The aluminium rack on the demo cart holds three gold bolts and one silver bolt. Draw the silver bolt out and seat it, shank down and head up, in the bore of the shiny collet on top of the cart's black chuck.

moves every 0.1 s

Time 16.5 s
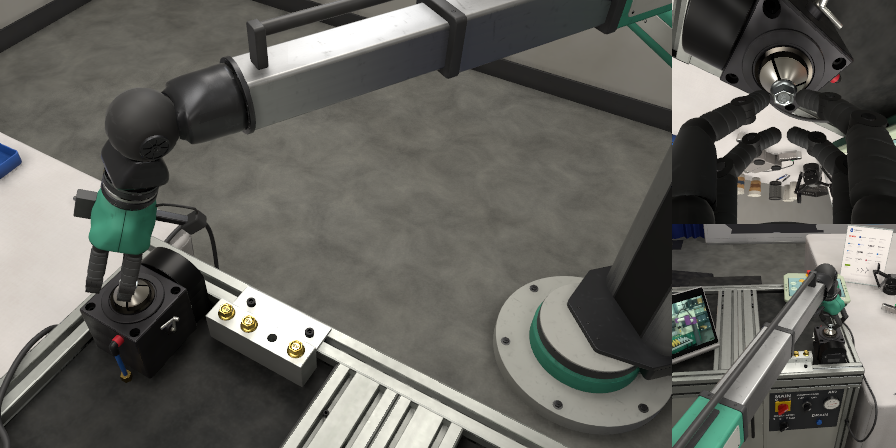C547 R426658376464593496511500401024t518479647i518520646m482512644r482487644e470601390

Rm500513502r500488502
Rr500493501
Rm500504501r500496501
hold
hold
R500498500
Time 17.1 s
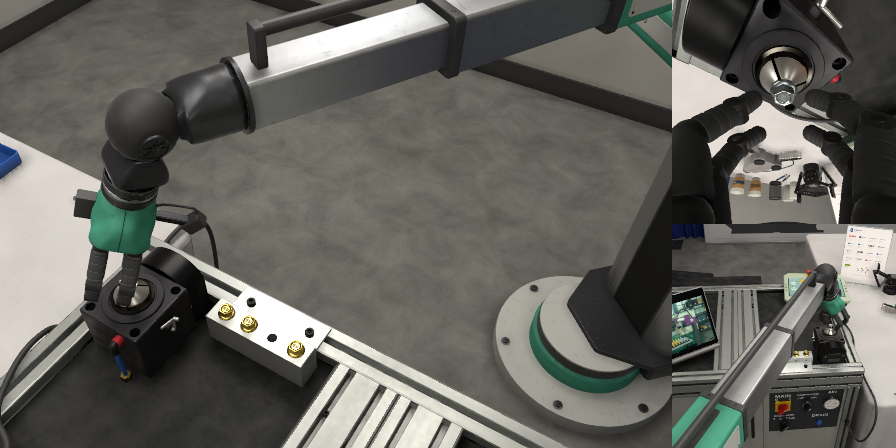C547 R426658376464593496511500401036t518474647i518526646m482525647r482475647e470601390

R500493500e500493500
R500486500e500486500
R500479500e501481500
R500474500e502478500
R500471500e504478500
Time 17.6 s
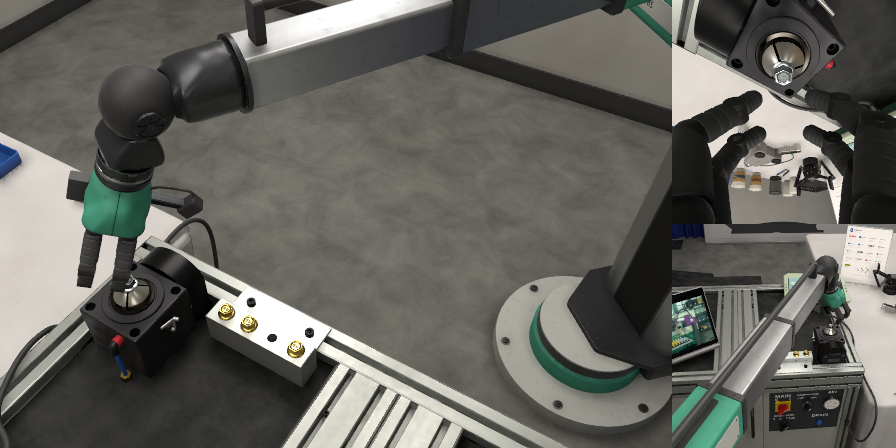C547 R426650376464593496511500401036t518474647i518526646m482526647r482475647e471593390

R500472500e502478500
R500473500e501479500
R500473500e500479500
R500474500e500479500
R500474500e500479500
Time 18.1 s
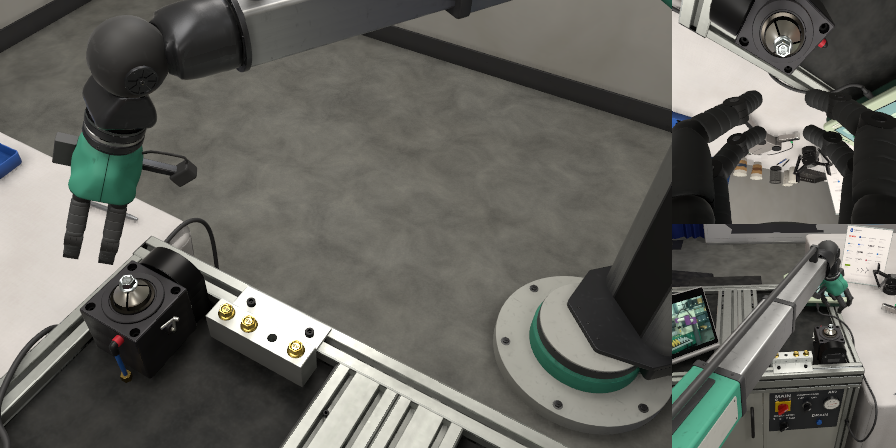C547 R426637376463593496511500401036t518474647i518526646m482526647r482475647e471580391

R500477500e498479500
R500484500e497483500
hold
hold
hold
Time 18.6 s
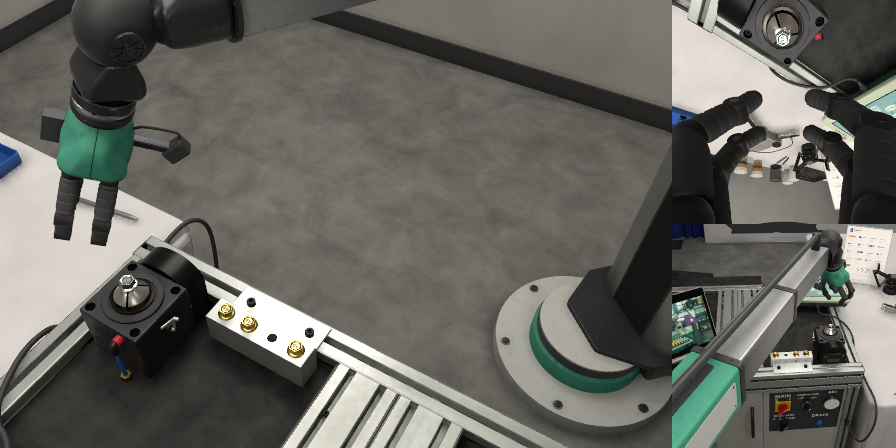C547 R426631376464593496511500401036t518474647i518526646m482526647r482475647e470573390

hold
hold
hold
hold
hold
